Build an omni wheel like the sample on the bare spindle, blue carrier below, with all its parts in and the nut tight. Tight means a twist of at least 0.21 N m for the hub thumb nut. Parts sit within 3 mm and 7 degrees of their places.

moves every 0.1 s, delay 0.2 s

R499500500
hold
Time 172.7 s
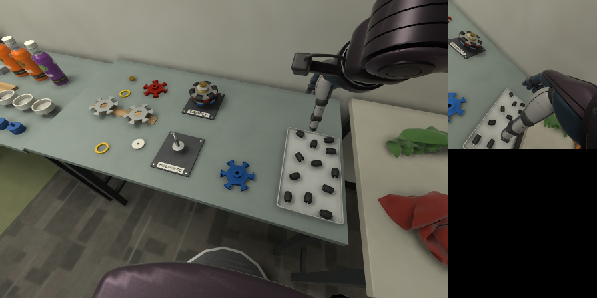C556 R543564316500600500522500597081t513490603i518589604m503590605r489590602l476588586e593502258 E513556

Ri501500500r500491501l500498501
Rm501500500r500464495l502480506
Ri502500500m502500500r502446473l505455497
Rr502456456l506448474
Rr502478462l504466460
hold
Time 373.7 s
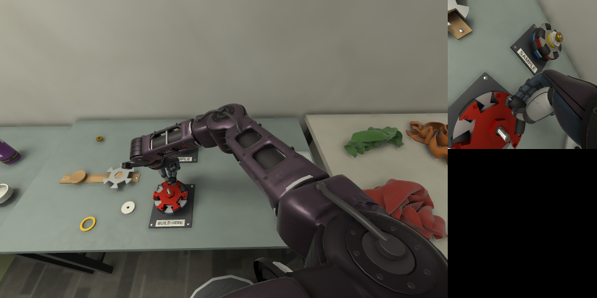C550 R453651339520592466507533594018t512523604i520554606m505554605r492536547l481535543e505573323 E469550

R499501499e498495500
R498501499500500502500e500496500
R498500499501500504500e502496502
R499501499501500507500e509497504
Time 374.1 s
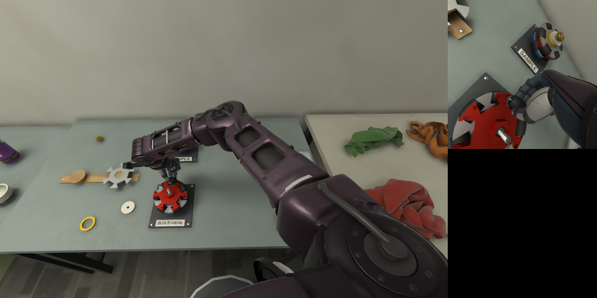C550 R453651339518592466506533594018t512523604i520554606m505554605r492536547l481535543e504572324 E469550

R501502499500500509500
R503504499499500511500
R504505499500500512500
R503503499500500509500
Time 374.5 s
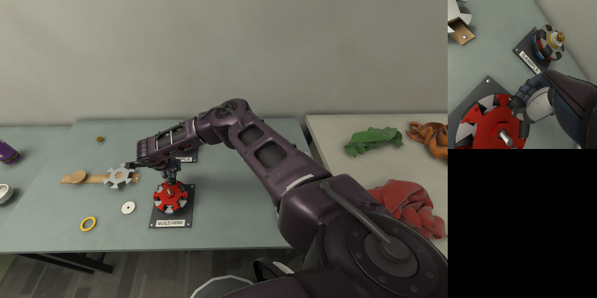C550 R452653339510594466503533594018t512523604i520553606m505554605r492536547l481535543e508571325 E469550

R502502499
hold
hold
hold
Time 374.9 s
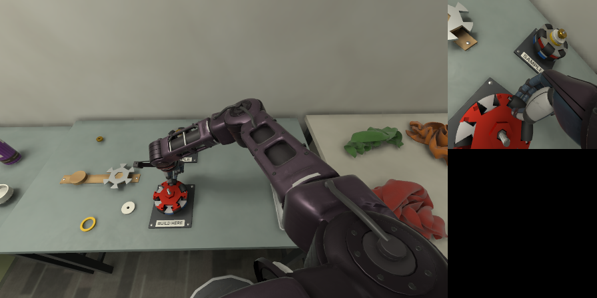C550 R453655339498594466499534594018t512523604i520554606m505554605r492536547l481535543e514573327 E469550

hold
hold
hold
hold
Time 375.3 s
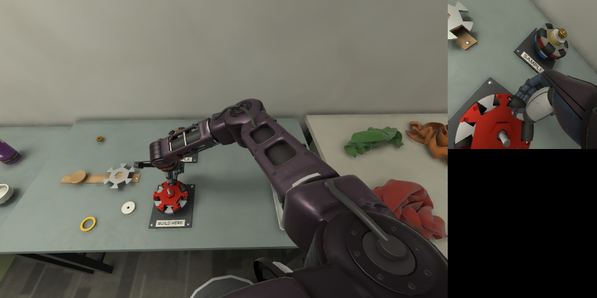C550 R453655339498594466499534594018t512523604i520554606m505554605r492536547l481535543e514573327 E469550

Rt500509498i499494499m500496499
Rt500502500i500499500m500499500
Rt500498500i500502500m500502500
Rt500497500i500504500m500504500
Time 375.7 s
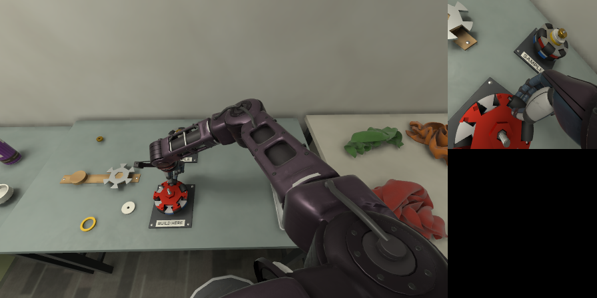C550 R453655339498594466499534594018t512523604i520554606m505554605r492536547l481535543e514573327 E469550

R500499498t500494500i500508500m500507500r500500501l500500501
Rt500492500i500509499m500508500r500500503l500499503
Rt500495500i500506499r500499503
Rr500498506l500499503
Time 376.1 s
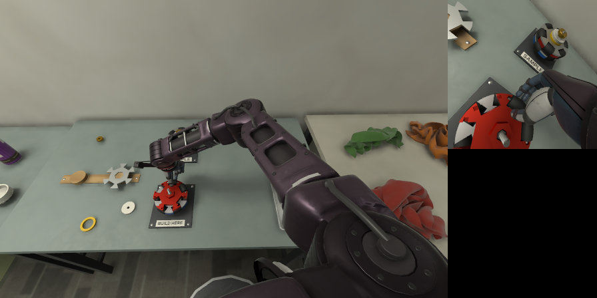C550 R453655339498594466499534594026t512520605i520558606m505558605r492536547l481535543e514573327 E469550

Rr500499504
Rl501498503
R500497499r500500502
R503492500l501499502
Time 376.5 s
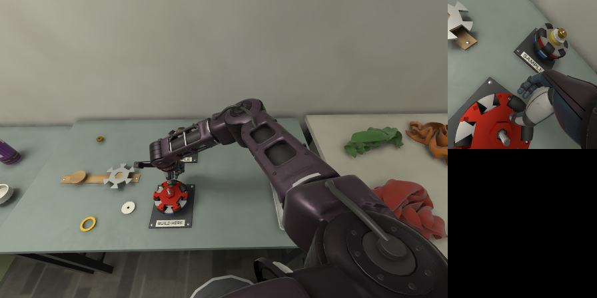C550 R453655339498594466499534594037t512515604i520564605m505564605r492534553l481534546e514573327 E469550

R509488502501501500500r500500502l500500502
R523489507502502500500
R536492512504502500500e532489508
R545494515505503499500e537487507
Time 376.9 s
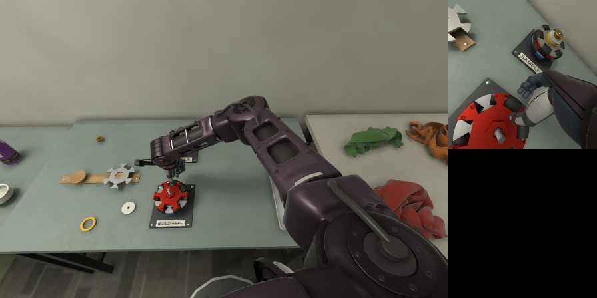C550 R455652339498594466500534594037t512515604i520564605m505564605r492534555l482532549e517571328 E469550

R548495515506505499500
R549496515507506499500
R550498515508506499500
R549500516509507498500
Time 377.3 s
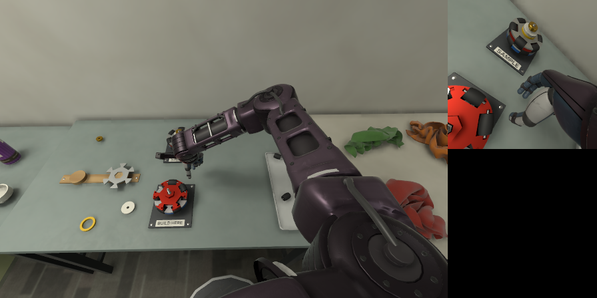C550 R472649346497596473505527596037t512515604i520564605m505564605r492534555l482532550e532566331 E469550

R549501516510508498500e533497495
R550501516510508498500e534496493
R550500516511508497500e534498491
R551500516511508497500e531500490
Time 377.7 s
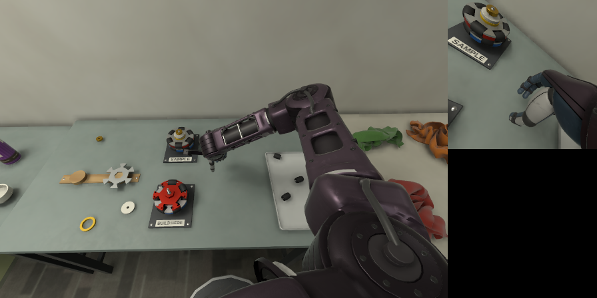C550 R493649354497599486515514598037t512515604i520564605m505564605r492534555l482532550e548565329 E469550

R552502516511508496500e529501489
R550503516510508496500e526501489
R549504515509508496500e523502489
R550504515509507496500e523502488
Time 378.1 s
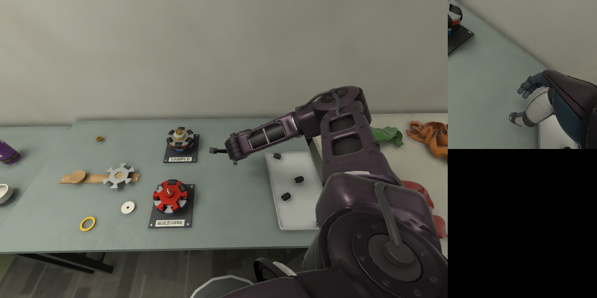C550 R515649362500600502527498596037t512515604i520564605m505564605r492534556l482532550e562564325 E469550

R549504516509506496500
R549506517508506497500
R548509517507506497500
R545513516506505497500
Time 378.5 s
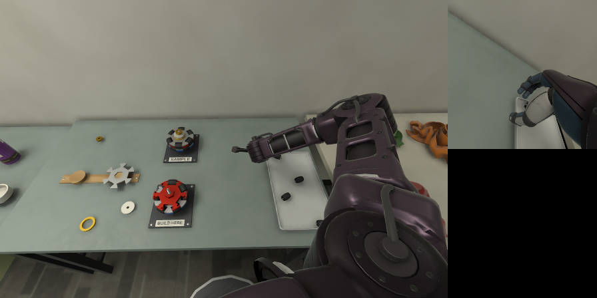C550 R537651370506599515536484592037t512515604i520564605m505564605r492534556l482532550e571565321 E469550

R537515513504503498500
R523517508502502499500
R511515503502501499500
R502508501
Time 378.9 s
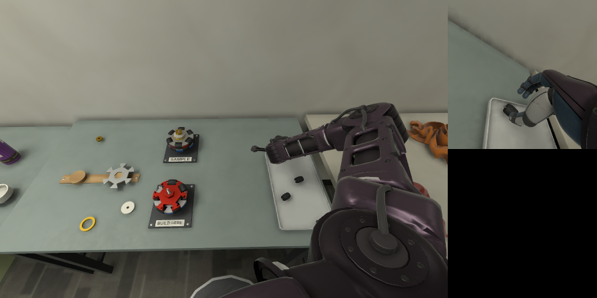C550 R556657377510597522541476588037t512515604i520564605m505564605r492534556l482532550e575568317 E469550

hold
R499500499
hold
R500502499
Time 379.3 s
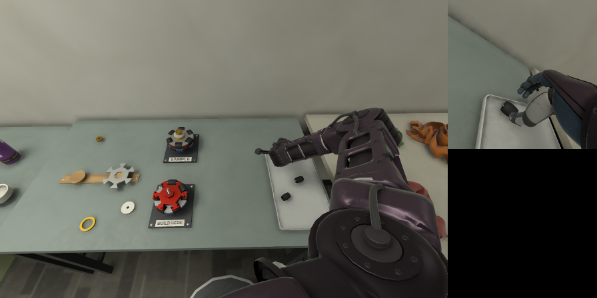C550 R559661378511596524542474587037t512515604i520564605m505564605r492534556l482532550e573571318 E469550

R500508501
R500514502499500500500
R500513501
R500510499
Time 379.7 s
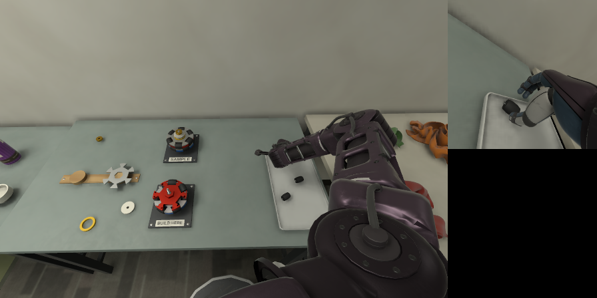C550 R559663379511597523542474587037t512515604i520564605m505564605r492534556l482532550e572573318 E469550

R500506499
R500504499
hold
Rt501500500
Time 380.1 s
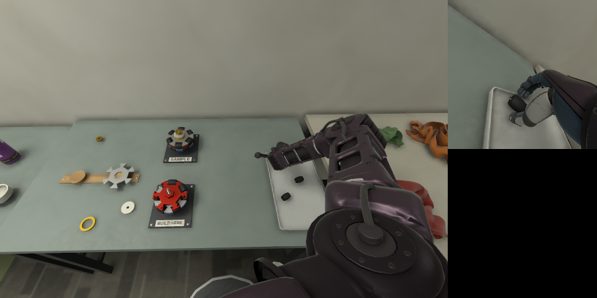C550 R559668379511597523542475587037t512515604i520564605m505564605r492534556l482532550e570576318 E469550

hold
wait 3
Rt501505500i500495500m500495500
hold
Rm500495500
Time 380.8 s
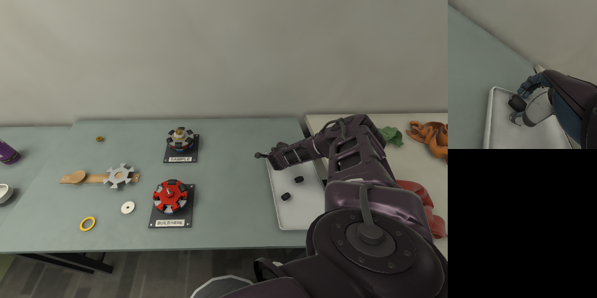C550 R559668379511597523542475587036t512515604i520564605m505564605r492534556l482532550e570576319 E469550

Rt500504500i500496500m500495500
Rt500503500i500496500m500495500
Rt500504500i500496500m500495500
Rt500504500i500496500m500495500
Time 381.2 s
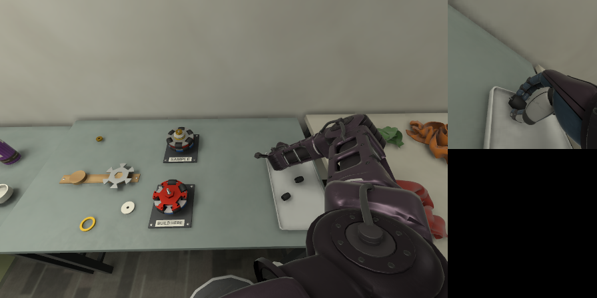C550 R559668379511597523542475587024t513521604i520558605m505557605r492534556l482532550e570576318 E469550

Rt500499500i500496500m501500500
Rt500503499i500499500m500498499
Rt500509498i499497499m500495498r500500498l501501499
Rt501516496i499495498m500492497l501500498
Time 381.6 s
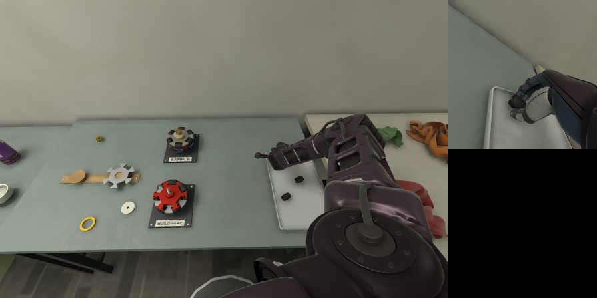C550 R559668379511597523542475587022t513521605i520555606m505555606r492534556l482532550e570576318 E469550

Rt501516496i499494498r500500497
Ri499493498m500492497l501500498
R499498499m499491497r500500498l501500498
R499493499r500500498
R499487499r500500498l500500498
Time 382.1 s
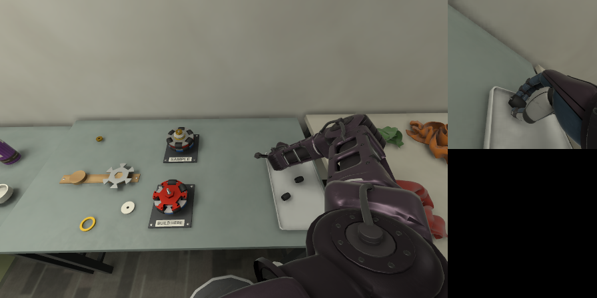C550 R559668379511597523542475587019t513523604i520555605m506554605r492534553l483533548e570576318 E469550

R500485499
R500487499r500500498l500500498
R500492499
hold
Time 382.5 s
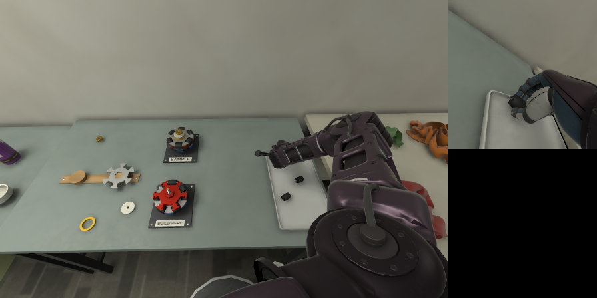C550 R559664379511597523542475587019t513523605i520554605m505554606r492534551l483533546e572573318 E469550

R499499499r500501498l500501499
hold
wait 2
Rr499501499l500501499
hold
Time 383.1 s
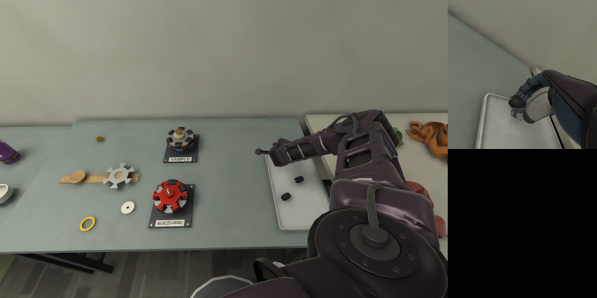C550 R559662379511597523542475587019t513523605i520554605m505554606r492535547l482535543e573572318 E469550

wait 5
R489494495497494500500
R477488491495487500500
R464484486494484500500e504485501
R454484481493483500500
R447487480492483499500
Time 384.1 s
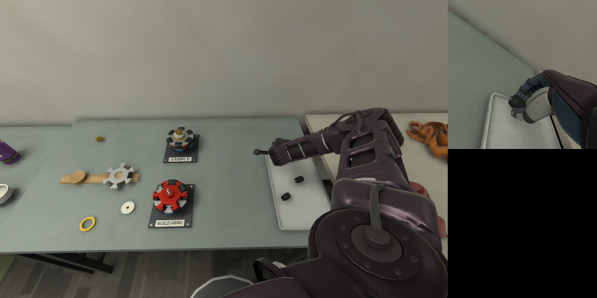C550 R555660377509598520534478591019t513523605i520554605m505554606r491535547l482535543e575570317 E469550

R446492480492483499500
R446492481493483498500
R446490481493482498500
R446488481492482498500
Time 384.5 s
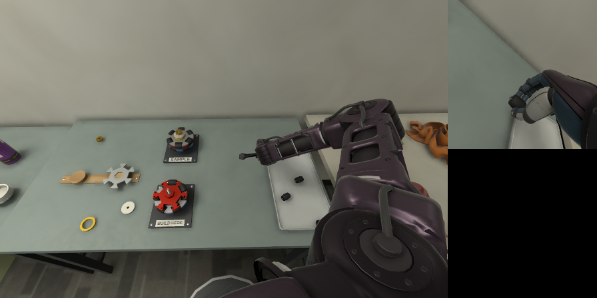C550 R534655369507599511510488599019t513523605i520554605m505554606r491535547l482535543e573567319 E469550

R446488479492482497500
R445490479493482496500
R446493480494482496500
R446493479494482496500e461493514
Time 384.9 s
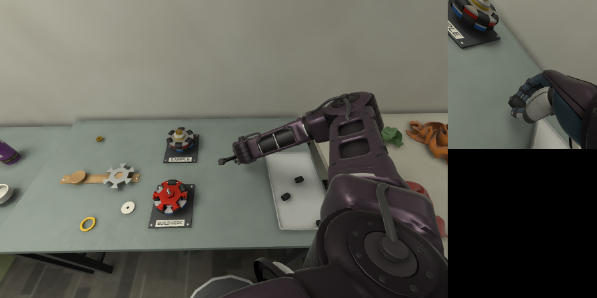C550 R509650359510600502480500598019t513523605i520554605m505554606r491535547l482535543e561565325 E469550

R448492478494483495500e461492512
R448493479494483495500e459495509
R446495479494482495500e454495507
R445494478495482494500e450495504
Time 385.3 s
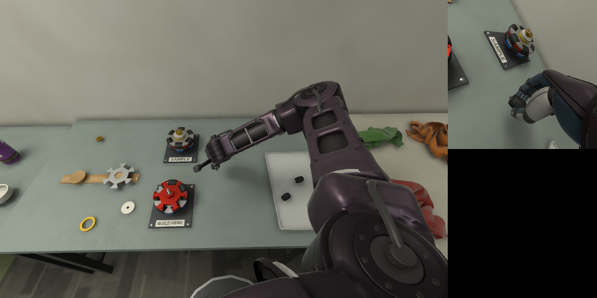C550 R489647351516599497459509591019t513523605i520554605m505554606r491535547l482535543e549563329 E469550

R445493477496483494500e450494501
R446496478496483494500e449496497
R447499479497483493500
R449503480497483493500
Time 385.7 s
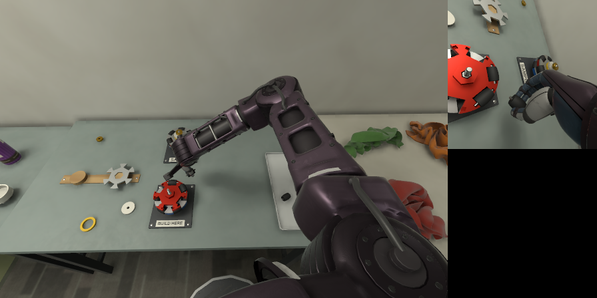C550 R467645342525597495438520576019t513523605i520554605m505554606r491535547l482535543e528561331 E469550

R455508481498484494500
R468512486499486495500
R482514491499488496500e481518489
R494510496499493497500e495514494
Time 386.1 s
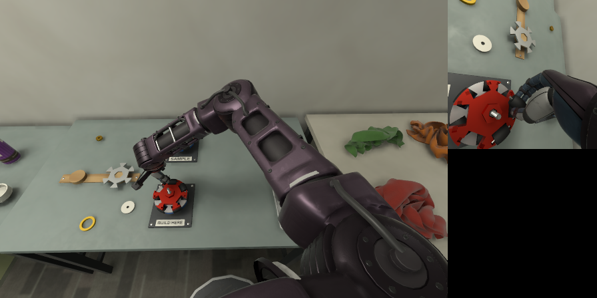C550 R446646334536593498424530558019t513523605i520554605m505554606r491535547l482535543e507563326 E469550

R499503498500497499500
R500500499
hold
hold
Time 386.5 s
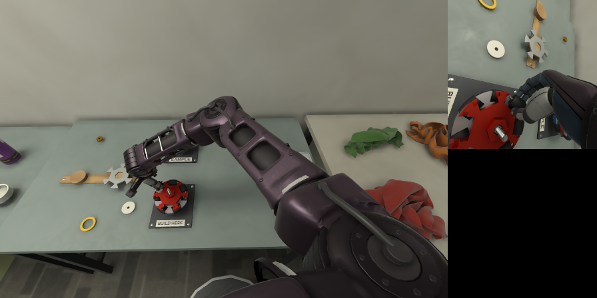C550 R442651332541591501420535548018t513523605i520554605m505554606r491535547l482535543e502569323 E469550

hold
R500501499
R500503498500500501500
R500504498
R500503499
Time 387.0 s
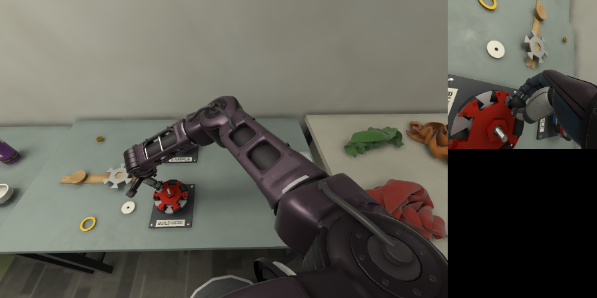C550 R442651332540592502420534548018t513523605i520554605m505554606r491535547l482535543e502569323 E469550

R499502498499500501500
R499501496497500502500
R499502497494500503500
R500502499492500504500
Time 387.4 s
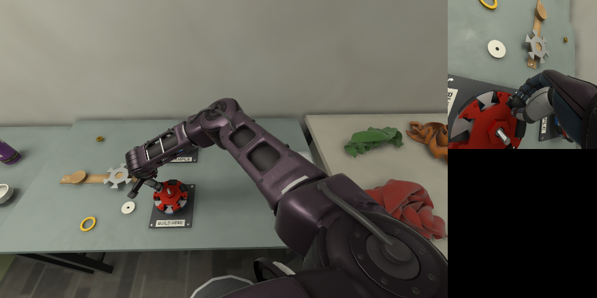C550 R441653331539592501419534548018t513523605i520554605m505554606r491535547l482535543e502570323 E469550

R501503501490500506500
R501504501490500506500
R502504502493500504500
R501502502
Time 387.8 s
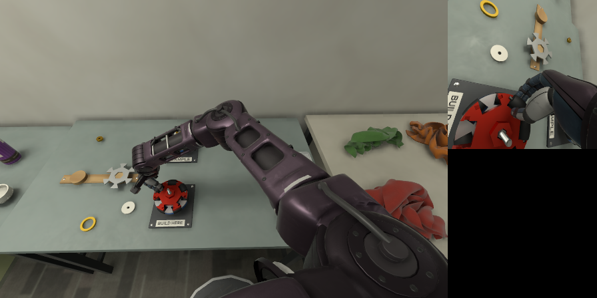C550 R441654331534594491417534544018t513523605i520554605m505554606r491535547l482535543e505572324 E469550

hold
hold
hold
Rt500508498i500497499m500496498
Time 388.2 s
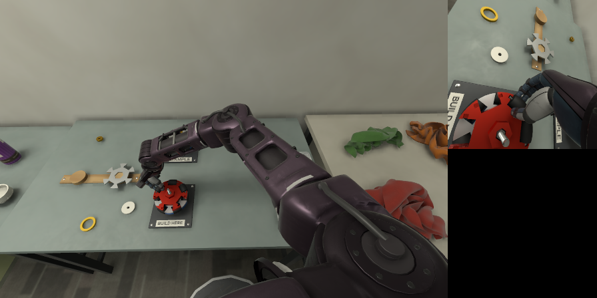C550 R442655332530594485416534542018t513523605i520554605m505554606r491535547l482535543e507574324 E469550

Rt500499500i500499500m500499500
Rt500498500i500502500m500502500
Rt500496500i500504500m500504500
Rt500492500i500509500m500511500r500500501l500500501
Rt500494500r500498503l501498502
Ri500505500m500506500r500499505l500499504
Rt500499500m500501499r500499503l500499503
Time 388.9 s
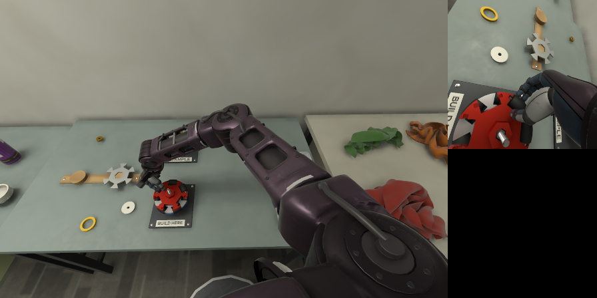C550 R442655332530594485416534542028t513518605i520558605m505558606r491535547l482535543e507574324 E469550

Rr500500502
Rr500500502l500500501
R501492499l500500501
R502478500l500500501
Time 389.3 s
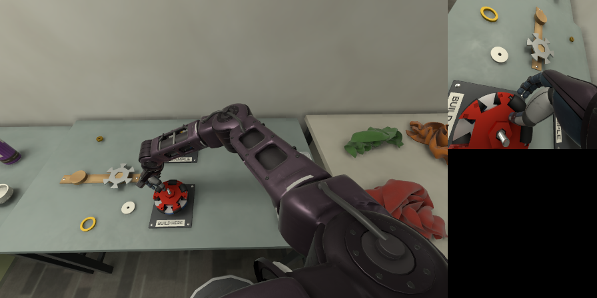C550 R442655332530594485416534542037t513514605i520563605m505564605r491534551l482533546e507574324 E469550

R509467503500501500500r500500502l500500501
R519463507500502500500l501500501e524473513
R531467512501503501500r500500502l501500501e535473513
R542474514500505501500l500500501e543479511
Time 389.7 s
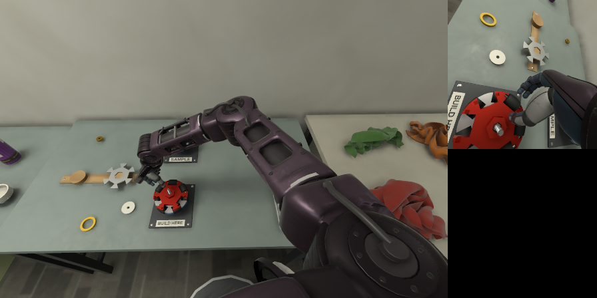C550 R444647333530594485416534542037t513514605i520563605m505564605r491534553l481533548e511569327 E469550

R550482514500506501500l500500501e551486507
R553490513500506500500l500500501e551489503
R554496511501506500500
R554500509501507501500
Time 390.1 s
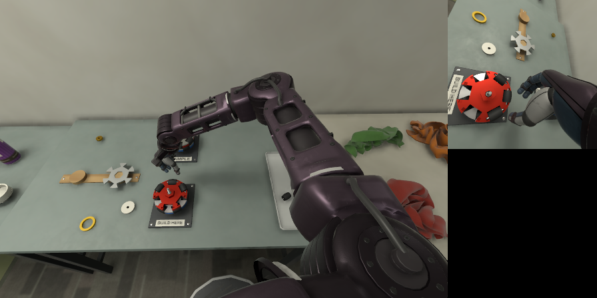C550 R462636339527595484419531549037t513514605i520563605m505564605r491534555l482533549e534559332 E469550

R554503506501508501500
R556505503501509501500
R555506501501508501500
R553508499501508501500
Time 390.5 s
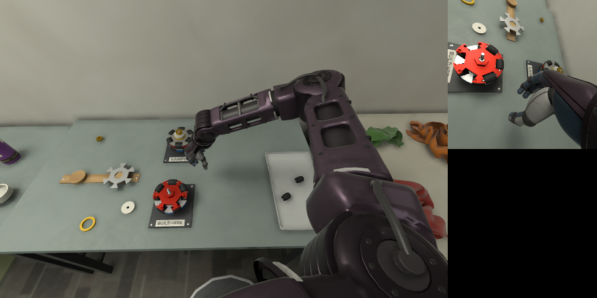C550 R483636343524596483423529557037t513514605i520563605m505564605r491534555l482533549e551558329 E469550

R552510497501509501500e541500479
R552511495501509501500
R552511494501508501500
R552513492501508500500
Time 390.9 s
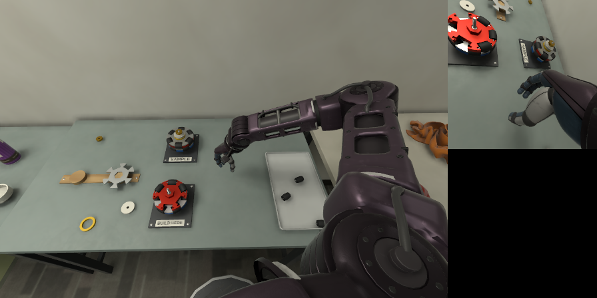C550 R506639344519596481430527567037t513514605i520563605m505564605r491534555l482533550e571559321 E469550

R551514490501508500500
R550515488501508501500
R550516485501507501500
R548517483501506500500
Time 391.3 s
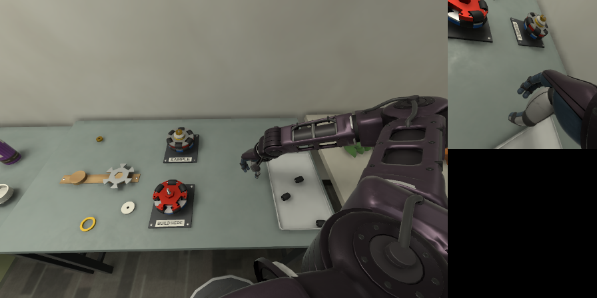C550 R530646340515597481440525576037t513514605i520563605m505564605r491534555l482533550e590559306 E469550

R546519482501505500500
R541521482501504500500
R533522485
R520521491501501500500
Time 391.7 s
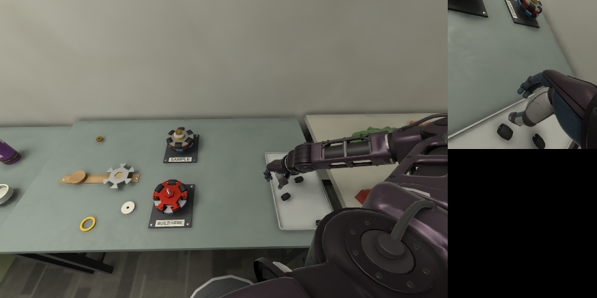C550 R548652335513597481445523581037t513514605i520563605m505564605r491534555l482533550e596558298 E469550

R509516495500501500500
R502508498
hold
hold
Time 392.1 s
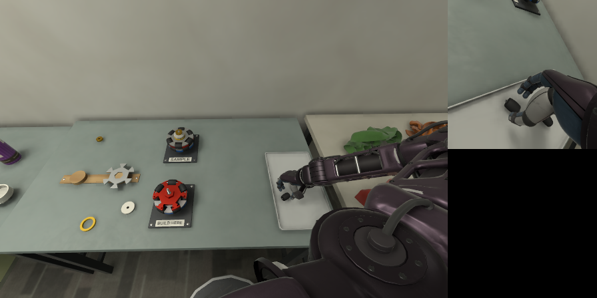C550 R558661330512598481447522582037t513514605i520563605m505564605r491534555l482533550e597559297 E469550

hold
hold
hold
R498500500
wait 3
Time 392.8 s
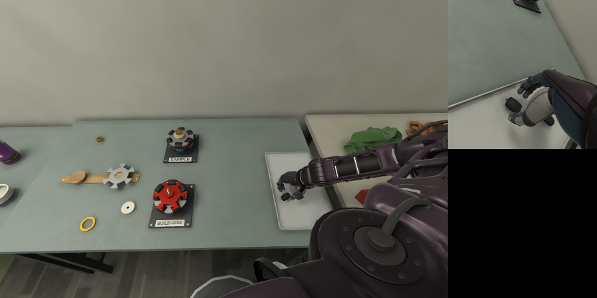C550 R558661330512597481448523582037t513514605i520563605m505564605r491534555l482533550e597559297 E469550

R501508501
R502515502
R502516501
R500511500
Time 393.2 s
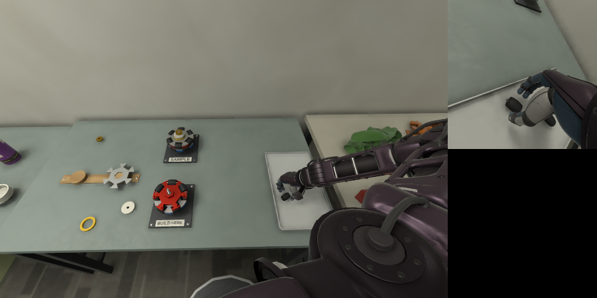C550 R558664331512597481448523582037t513514605i520563605m505564605r491534555l482533550e596559298 E469550

R499506500
R499503500
R500502499
hold
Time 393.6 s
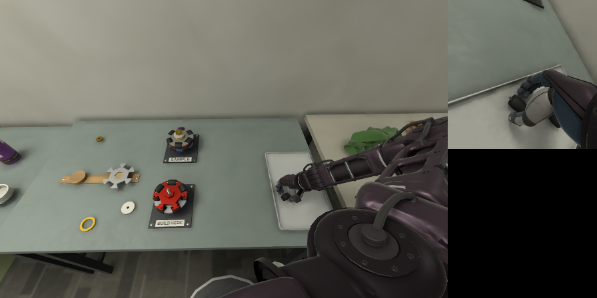C550 R559668331512597481448523582037t513514605i520563605m505564605r491534555l482533550e594562301 E469550

hold
hold
hold
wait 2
R500500499
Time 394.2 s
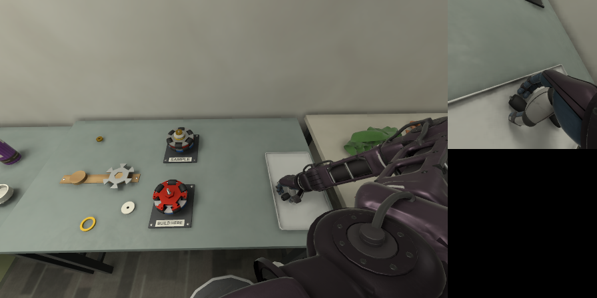C550 R559668331512597481448522582037t513514605i520563605m505564605r491534555l482533550e593562302 E469550

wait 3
Ri500501501
hold
Rt500503500i500498501m500498501
Rt500506500i500494500m500496501
